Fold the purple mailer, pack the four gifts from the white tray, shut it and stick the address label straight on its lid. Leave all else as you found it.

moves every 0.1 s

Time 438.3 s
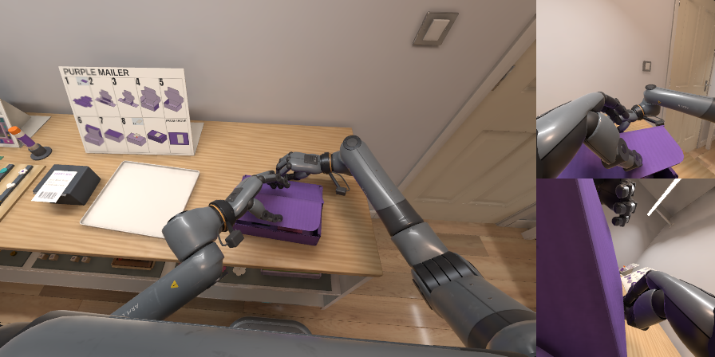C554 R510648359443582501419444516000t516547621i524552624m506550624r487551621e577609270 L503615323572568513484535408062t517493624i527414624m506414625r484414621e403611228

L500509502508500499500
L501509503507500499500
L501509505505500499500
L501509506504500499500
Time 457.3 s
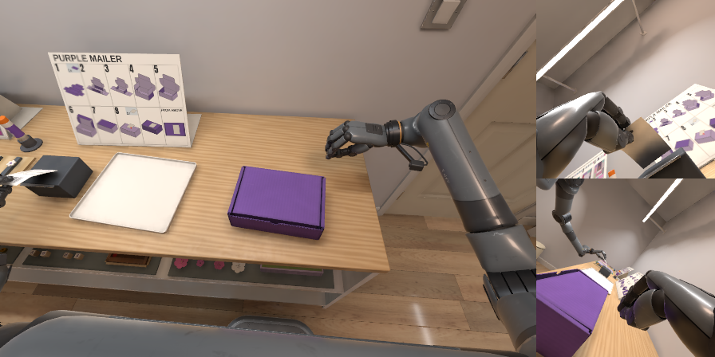C554 R542615353443582501419444516000t516547621i524552624m506550624r487551621e599600263 L331614332506529596498596471000t517459623i524447624m506447625r487450620e389600232

R500500500e495484499 L500481500e500480500
Re496485499 L500482500e501482500
Re496487499 L500484500e501485500
R500500500e497490499 L500488500e500488499
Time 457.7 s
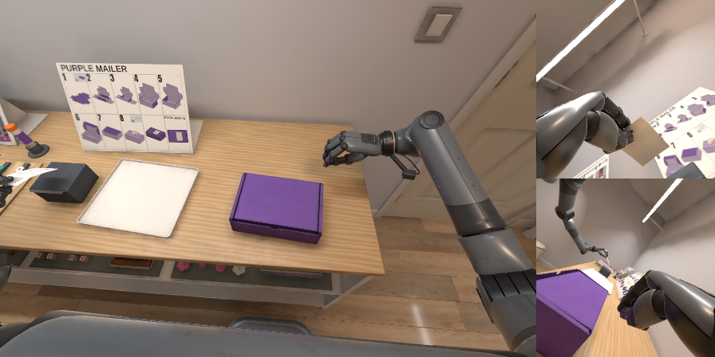C554 R542623353443582501419444517000t516547621i524552624m506550624r487551621e597602262 L331614332506529596498596471000t517459623i524447624m506447625r487450620e389600232

R500499500e498493500 L500491500e500491499
hold
hold
hold
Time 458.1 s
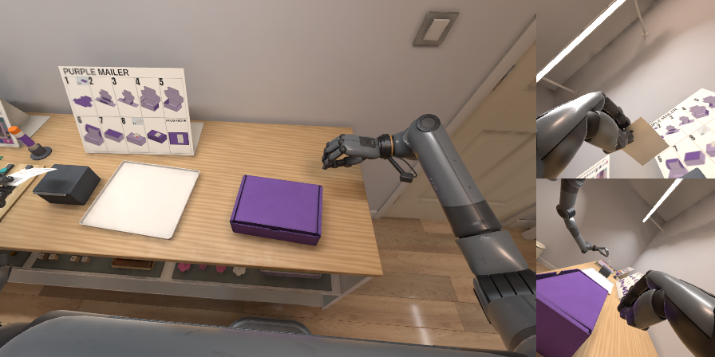C554 R542625353443582501419444516000t516547621i524552624m506550624r487551621e596603262 L331614332506529596498596471000t517459623i524447624m506447625r487450620e389600232

L500499500
hold
hold
L512500500
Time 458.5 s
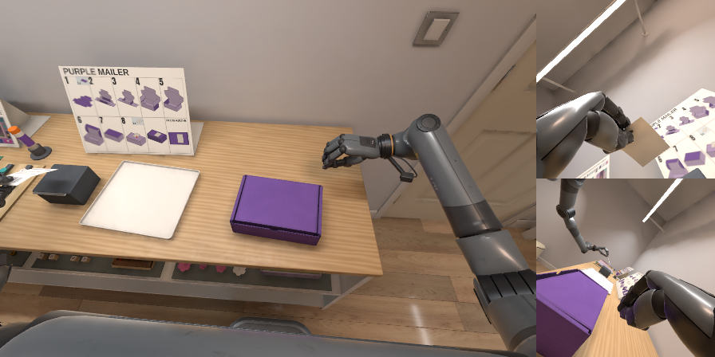C554 R542625353443582501419444516000t516547621i524552624m506550624r487551621e596602262 L332614332506529596498596471000t517459623i524447624m506447625r487450620e389600232

L530500499
L542499497
L546498496
L546499497
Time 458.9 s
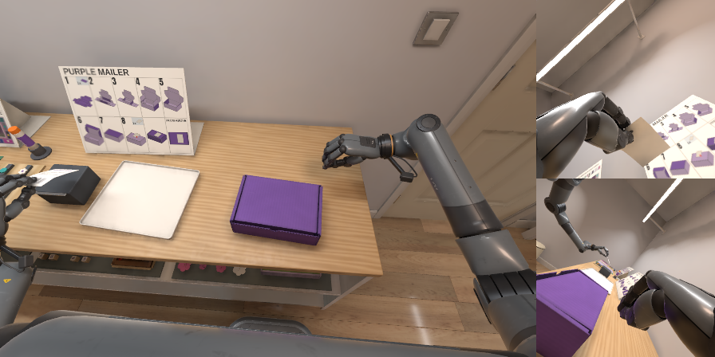C554 R542625353443582501419444516000t516547621i524552624m506550624r487551621e596602262 L349614331505529596498596471000t517459623i524447624m506447625r487450620e396604219

L545500498
L545500498
L545500498
L546500498
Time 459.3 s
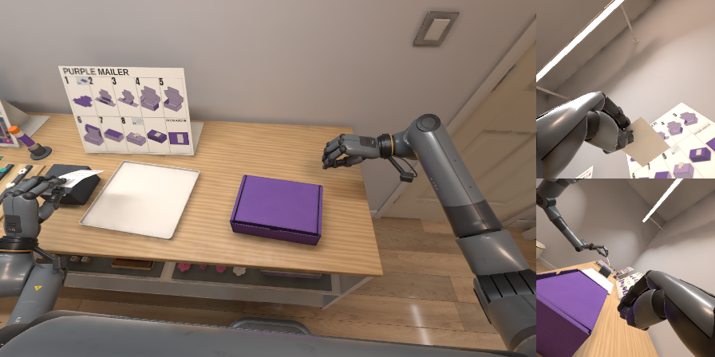C554 R542625353443582501419444517000t516547621i524552624m506550624r487551621e596602262 L366614330505529596498596471000t517459623i524447624m506447625r487450620e407608209

L547501499
L548502499500501500500
L549501499
L549501499
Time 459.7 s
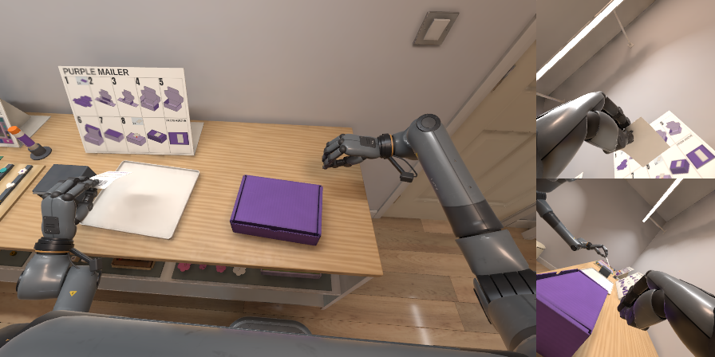C554 R542625353443582501419444517000t516547621i524552624m506550624r487551621e596602262 L390615330505529596498596471000t517459623i524447624m506448625r487450620e418610203

L549501499500502500500
L548501498t502487495m500507496r500501500e520499489
L548501499e513495488
L548501499e506493488
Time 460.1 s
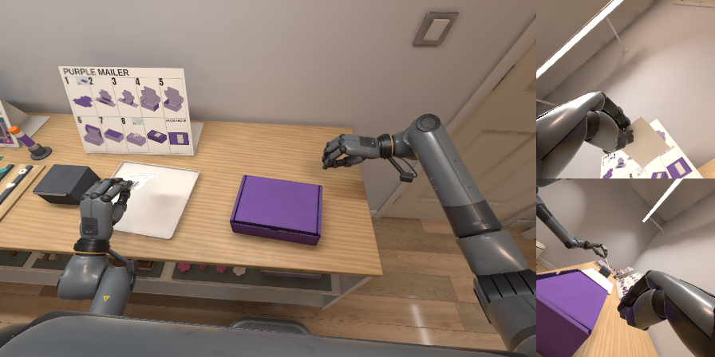C554 R542625353443582501419444516000t516547621i524552624m506550624r487551621e596603262 L410615329507529595497596471000t517459623i524447624m506448625r487451620e427610198

L548500500e502493490
L548500500500502500500e502494492
L547501499e505497494
L548502499e506498496
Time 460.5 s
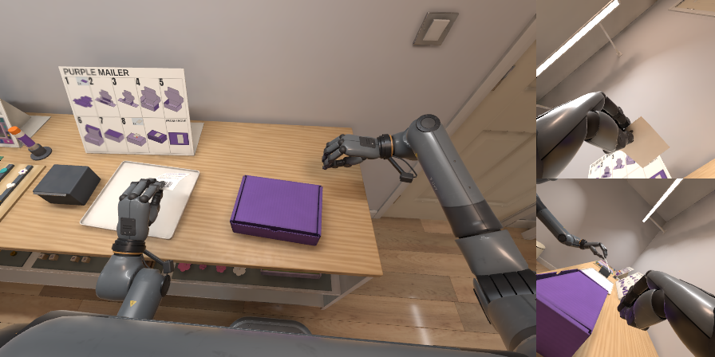C554 R542626353443582501419444517000t516547621i524552624m506550624r487551621e596602262 L431616329508529595497596471000t517459623i524447624m506448624r487451620e430608194

L550503499e504499497
L551502499500501500500e502500500
L550503499e501502502
L550503499500502500500e500503505
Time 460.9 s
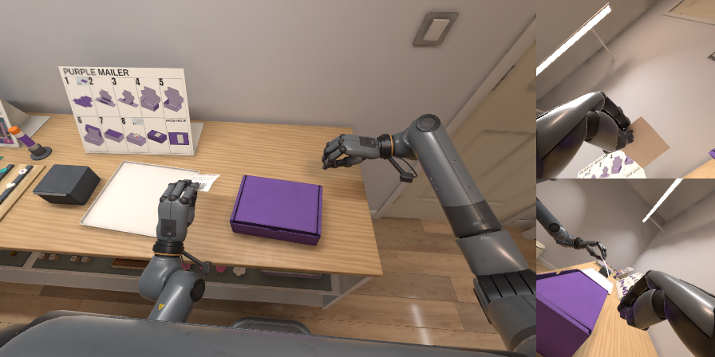C554 R542625353443582501419444516000t516547621i524552624m506550624r487551621e596602262 L453617329508529595497596471000t517459623i524447624m506448624r487451620e432608194

L549504499e500505507
L550503500e500507510
L550503500500501500500e501509513
L550504500e501510516
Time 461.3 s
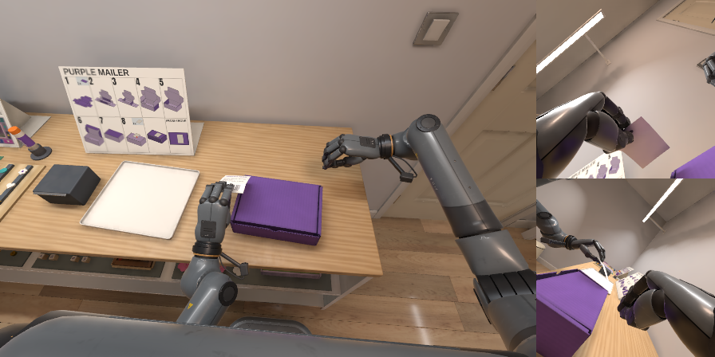C554 R542626353443582501419444516000t516547621i524552624m506550624r487551621e596603262 L472618328509528595497596472000t517459623i524447624m506448624r487451620e433611198

L550504501e501512519
L547504500500501500500e501511520
L543505497e501510519
L540506495e500509519
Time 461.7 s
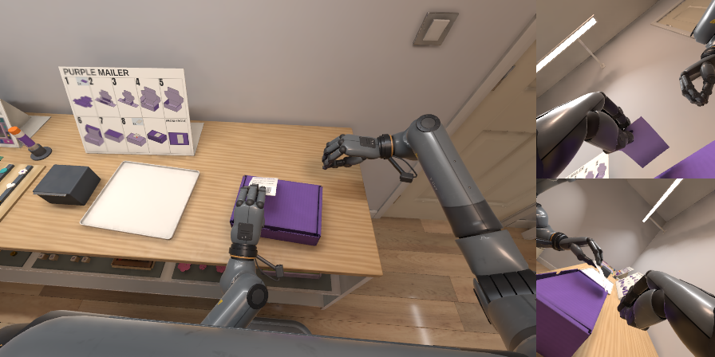C554 R542626353443582501419444517000t516547621i524552624m506550624r487551621e596602262 L494621328510528595497596472000t517459623i524447624m506448624r487451620e434616206

L539506495500502500500e501510521
L535505496e502509521
L528504496e505507516
L518503497
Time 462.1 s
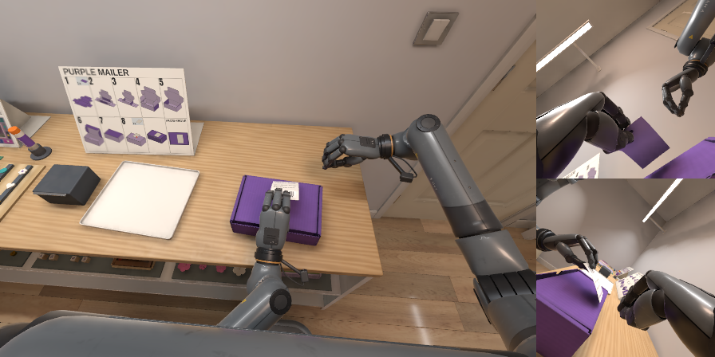C554 R542626353443582501419444517000t516547621i524552624m506550624r487551621e596602262 L508623326511528595496596472000t517459623i524447624m506448624r487451620e435620214

L508501499
hold
hold
L499500500
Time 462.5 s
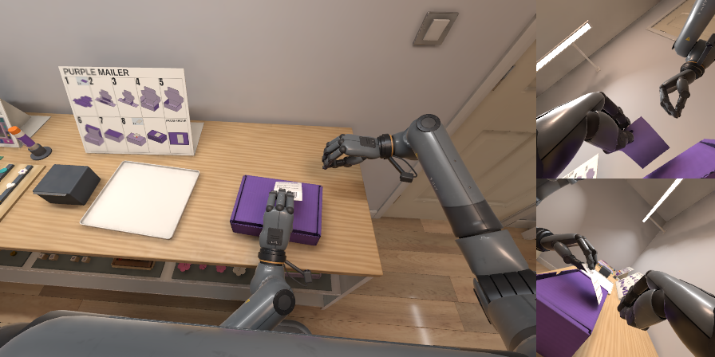C554 R542625353443582501419444516000t516547621i524552624m506550624r487551621e596602262 L509623326511528595496596472000t517459623i524447624m506448624r487451620e436620215

hold
hold
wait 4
L499502499500501501500
L499504498500502502500
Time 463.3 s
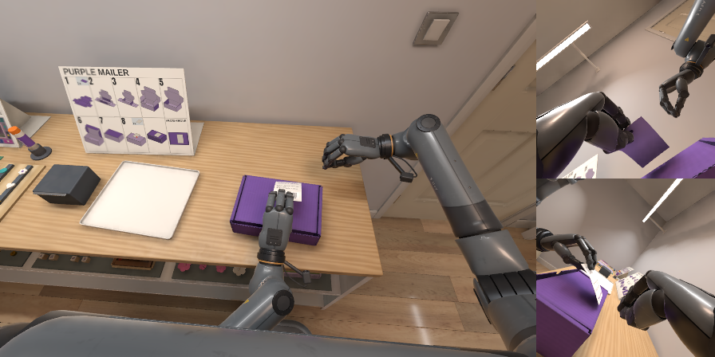C554 R542625353443582501419444517000t516547621i524552624m506550624r487551621e596602262 L509623325512529595495596472000t517459623i524447624m506448624r487451620e436620215

L499505498500502502500
L499504499500503502500
L498504499500503503500
L498504499501502503500
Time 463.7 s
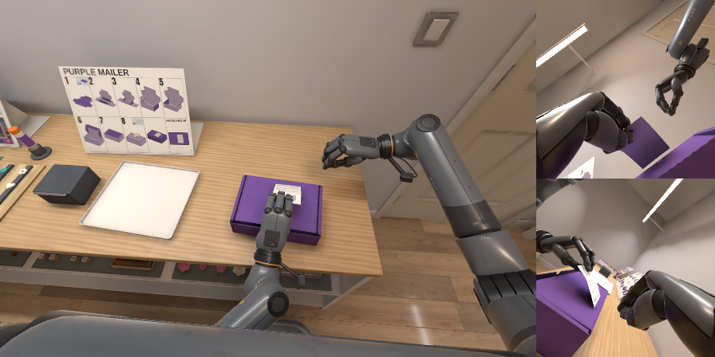C554 R542625353443582501419444517000t516547621i524552624m506550624r487551621e596602262 L508625325514529595491596472000t517459623i524447624m506448624r487451620e433620215

hold
L500501499500501500500
hold
L500500500
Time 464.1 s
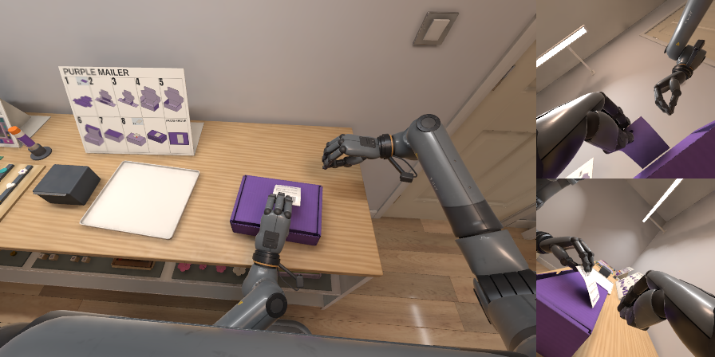C554 R542625353443582501419444517000t516547621i524552624m506550624r487551621e596602262 L508626325515529595489596473000t517459623i524447624m506448624r487451620e432620216

R499500499
R493500496499500496500 L500503500
R487501493499501493500 L500505500
R484501493499501493500 L500505499497500501500
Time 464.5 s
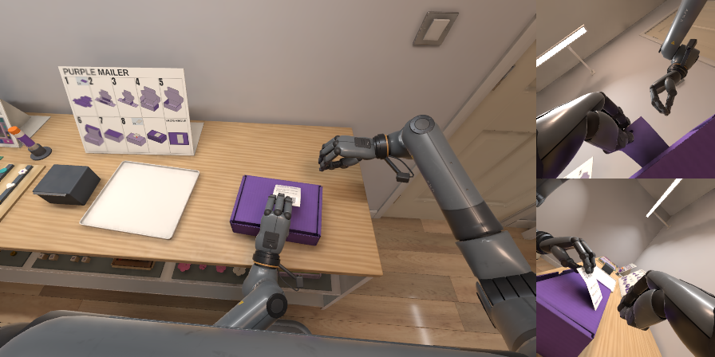C554 R539626352448585501416448517000t516547621i524552624m506550624r487551621e597602261 L508627325516529595490596473000t517459623i524447624m506448624r487451620e432620216

R484502493499500495500 L500504498495500501500
R485501494499500495500 L500504497493500501500e500497492
R484503493500501495500 L499505497493500501500
R480504493500501495500 L499506498492500502500e499497492
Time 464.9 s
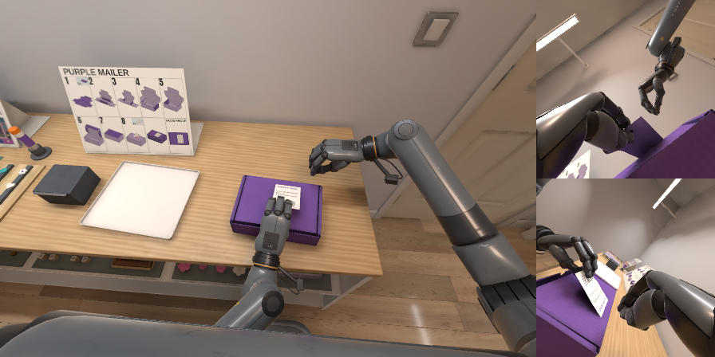C554 R532627349455589500412456519000t516547621i524552624m506550624r487551621e597603260 L508630324515539591488592463000t517459623i524447624m506448624r487451620e432619213

R476507492499501495500 L499506498490500502500e500497492
R474508492499500495500 L499506498489500502500e501496491
R475508492499500495500 L500505498490500502500e504496490
R478509494500500496500 L501503499494500501500
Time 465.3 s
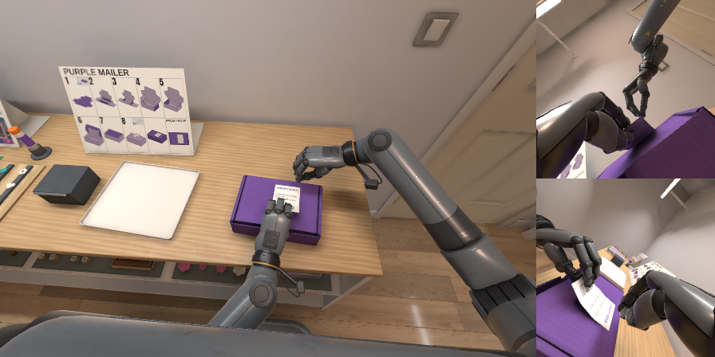C554 R521631345462593499409463520000t516547621i524552624m506550624r487551621e596604260 L508632324513552585485585450000t517459623i524447624m506448624r487451620e433617209

R482511494
R484512495
R485512495
R490508497
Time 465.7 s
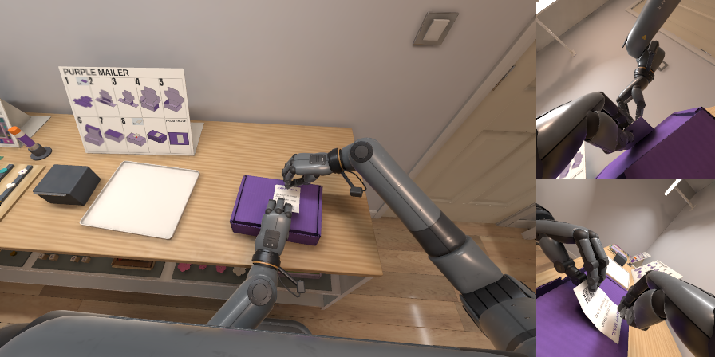C554 R514636343463593499409464520000t516547621i524552624m506550624r487551621e593606260 L508633324513552584485585450000t517459623i524447624m506448624r487451620e434617208

hold
hold
hold
R501506498
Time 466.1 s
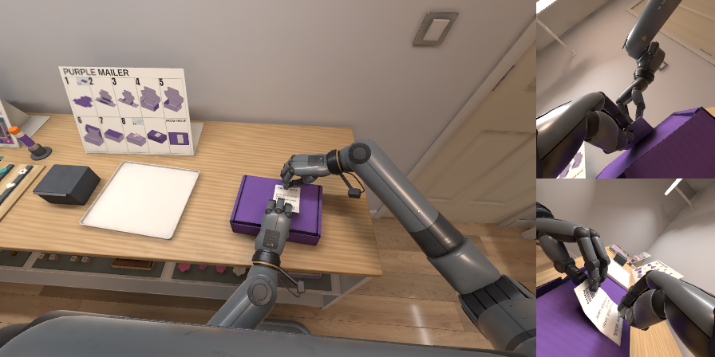C554 R514636343463593499409464520000t516547621i524552624m506550624r487551621e592607260 L508633324513552584485585450000t517459623i524447624m506448624r487451620e434617208

R502511497 Lt501488495i499507497m500506497r500501500
R501511498
R500508500
R500506500
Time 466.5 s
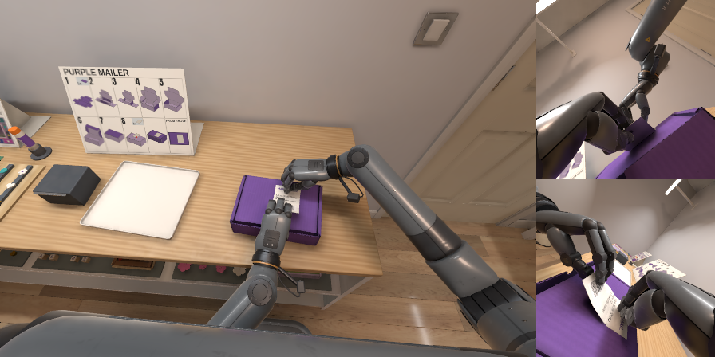C554 R515640343463593499409464520000t516547621i524553624m506550624r487551621e592607259 L508633324513552584485585450000t517459623i524447624m506448624r487452620e434617209

R500506500t507530482
R500506500
hold
hold
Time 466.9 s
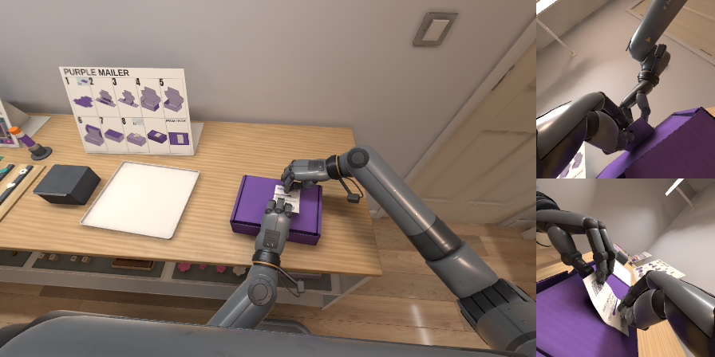C554 R515640343463593500409463519000t516547621i524553624m506550624r487551621e592608259 L508633324513552584485585450000t517459623i524447624m506448624r487452620e434617209

Lt500494498i500503499m500503499e496500502
L500499500t501500500i500501500m500501500
Lt500501500i500499500m500499500r500499500e495501502
L499499499t500501500i500498500m500498500r500498500
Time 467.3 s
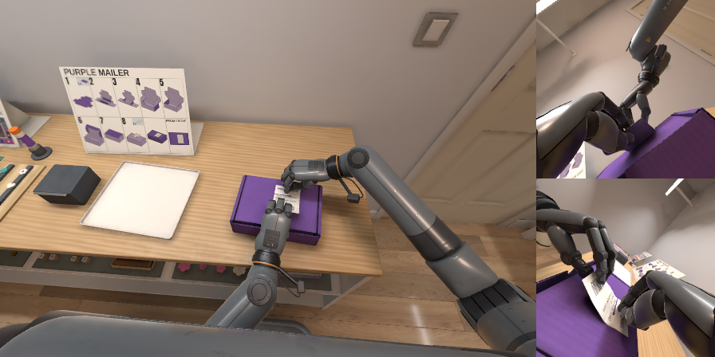C554 R515640343463593500409463519000t516548621i524553624m506551624r487551621e592607259 L508632324513552584485585450000t517461623i524446624m506447625r487452620e432617210

L499498497t500502500i500497500m500497500r500497500
L498498494t500502500i500497500m500497500r500496500
L498498490t500507499i501493500m500491500r499489500
L497498487t500507499r499489500
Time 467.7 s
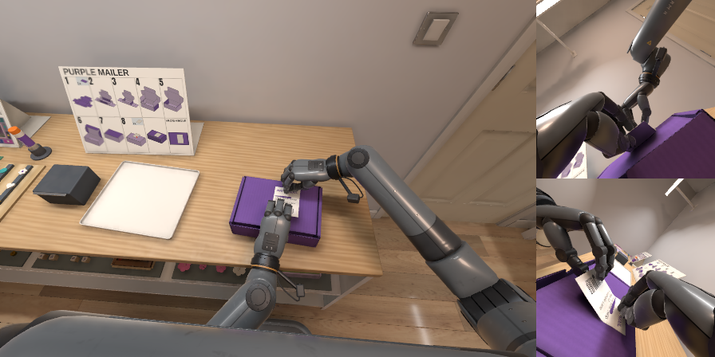C554 R515640343462593499409463519000t516548621i524553624m506551624r487551621e592608259 L508632321513552584485585450011t517468624i525441624m506441625r487444620e431617209

R500506500 L497499486t500507499i500495501r499490501
L498498486t499504499
L498495486i500499500
L497494487t500498501
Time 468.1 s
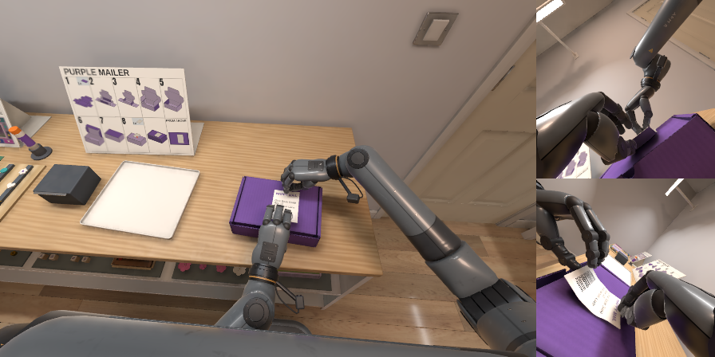C554 R515640343463593500409463519000t516549621i524553624m506551624r487551621e592608259 L507630315513552584485585450019t517473623i525438625m506437625r486437621e428614205

L495490489t500497501
L491487491
L485484494t500498500
L482484498
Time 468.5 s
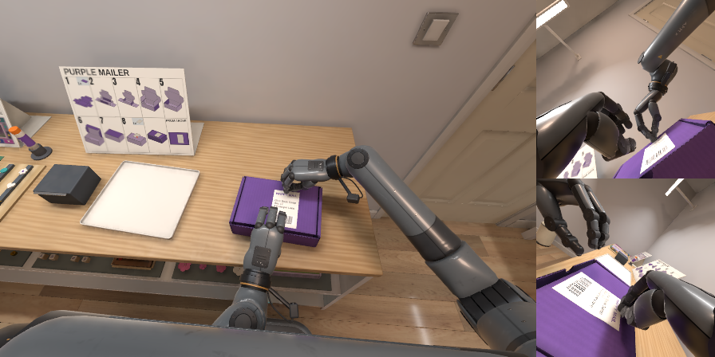C554 R515640343462593500409463519000t516549621i524553624m506551624r487551621e592608259 L502624312513552584485585450016t517470624i525437624m506437625r486437621e425610200

L487489500
hold
hold
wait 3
L500501502
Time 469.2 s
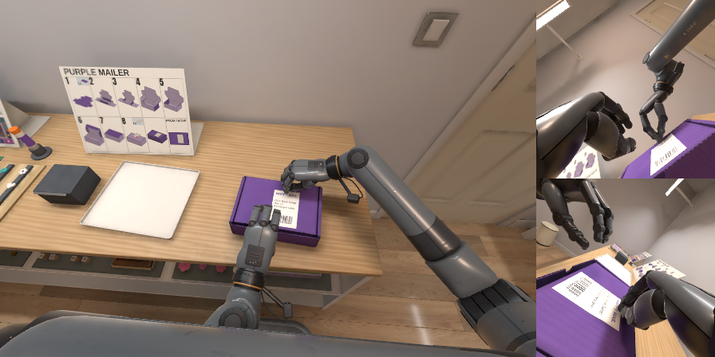C554 R515640343463593500409463519000t516549621i524553624m506551624r487551621e592608259 L500622312513552584485585450016t517470624i525437624m506437625r486437621e423609198

hold
hold
hold
L497502505496505502500t500495500i500504500m500505500r500505500e499496496
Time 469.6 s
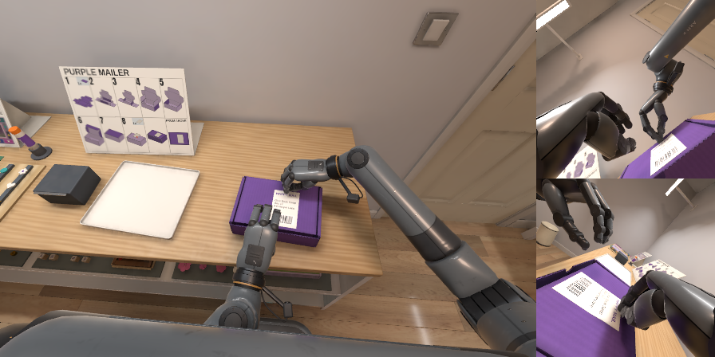C554 R515640343463593500409463519000t516549621i524553624m506551624r487551621e592608259 L500623312514553584485585449016t517470624i525437624m506437625r486437621e423609198

L494504509493511505500
L493502509493512505500t500495500i500504500m500505500r501506500e495495496
L494499507495511504500t500495500i500504500m500506500r501506500
L494498508495511504500t500496500i500504500m500505500r501506500
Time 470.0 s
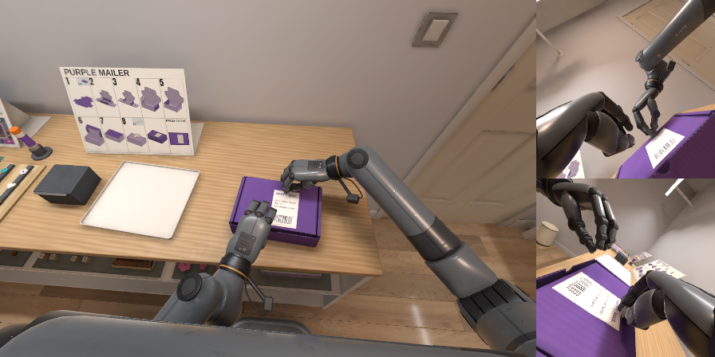C554 R514641343462593500409463519000t516549621i524553624m506551624r487551621e592608259 L498624315523561576470578446003t517463624i524443625m506445625r487444621e419607199

L493500510493512504500t500495500i500505500m500506500r500505500
L493501511492513505500t500495500i500505500
L494502511492513505500t500497499i500501499m500502499
L494502511492513505500t502485495i499508497m500505498
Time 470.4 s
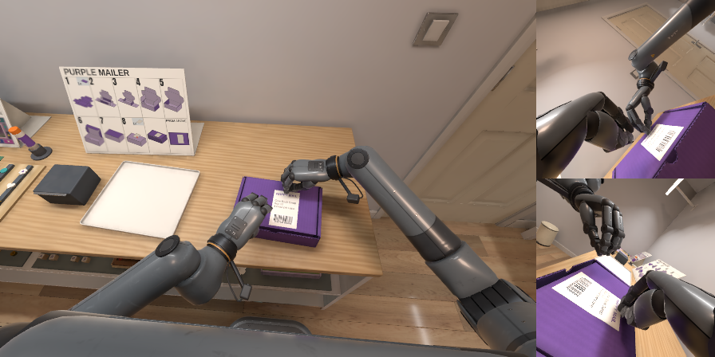C554 R515641343463593500409463519000t516549621i524553624m506551624r487551621e592608259 L496624319530569566456571445000t517459624i524447625m506449625r487448621e393603227

L494502511492513505500t504472487i499516493m500508495
L495502510493513505500t506464479i498522490m500511494e470457563
L496501509493513505500i498522489e475447569
L495502510493513505500
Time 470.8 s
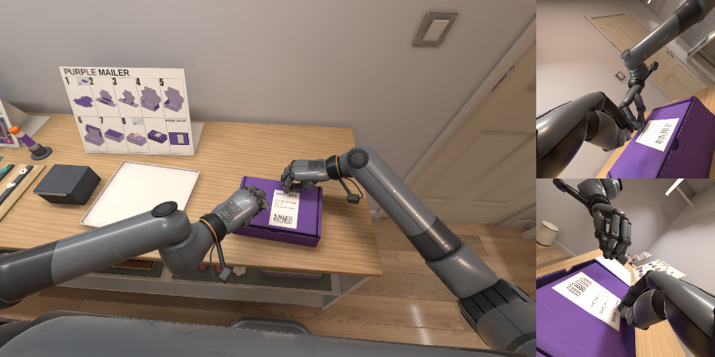C554 R515640343463593500409463519000t516549621i524553624m506551624r487551621e592607259 L495625323536579550439560449000t516453622i524447625m506450624r487448621e380585254

L494505511492512505500
L494507512492511505500
L495507513493512505500
L495507513493513506500
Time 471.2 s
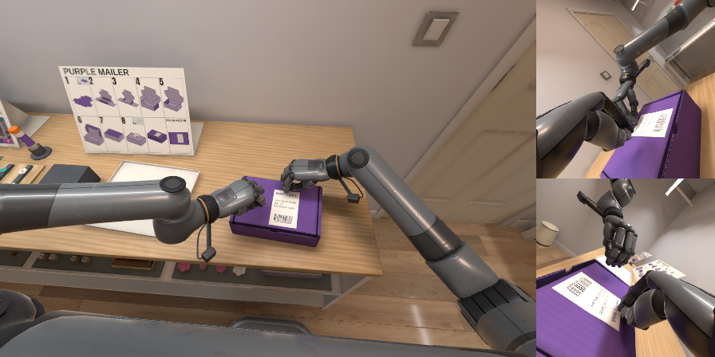C554 R515640343463593500409463519000t516549621i524553624m506551624r487551621e592608259 L493629328537586535426550455000t516453621i524447625m506450624r487448621e379562276

L495507513492513506500
L496507513492513506500
L496507513492513506500
L496508512493512506500
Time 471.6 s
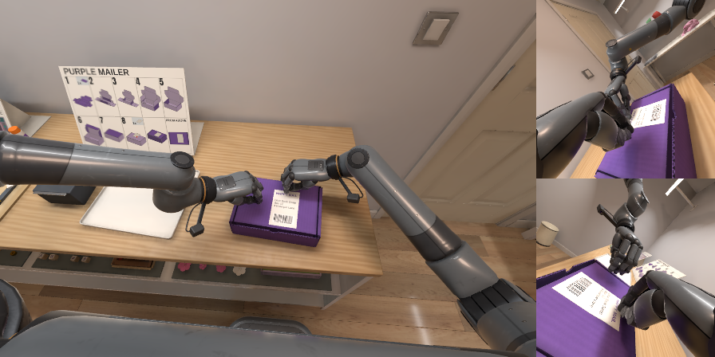C554 R515640343463593500409463519000t516549621i524553624m506551624r487551621e592608259 L492632332535592519415539465000t516453621i524447625m506450624r487448621e386547289

L497512507496507504500
L499516503498503501500
L500514501
L500509501500500500500
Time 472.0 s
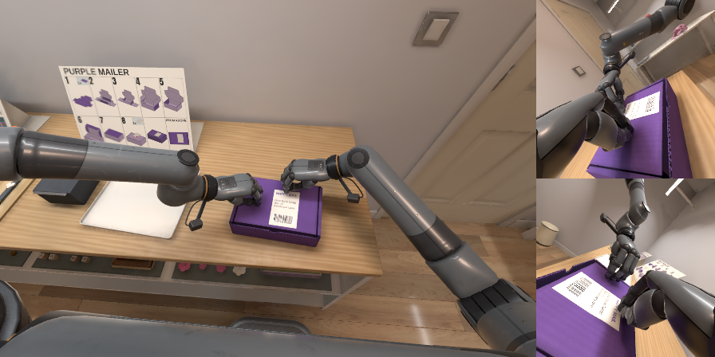C554 R515640343463593500409463519000t516549621i524553624m506551624r487551621e592608259 L491638333534593514413537468000t516453621i524447625m506450624r487448621e389548292

L501506501
L500506500t506469481
L500507500
hold
hold
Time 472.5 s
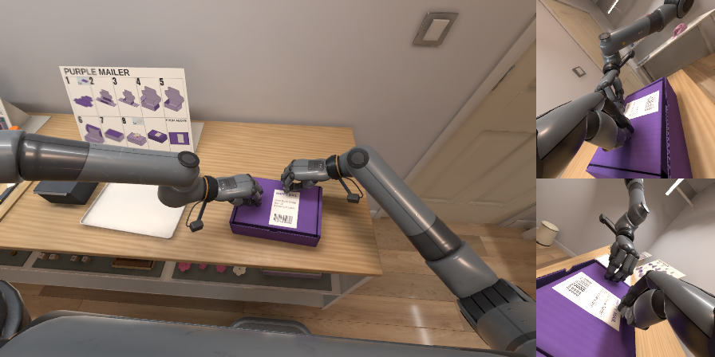C554 R515640343463593500409463519000t516549621i524553624m506551624r487551621e592608259 L491638333534593515413537468000t516452621i524447625m506449624r487448621e389549293

R500505499502500499500
R500504499506500498500
R500504499508500498500
R500503499508500499500
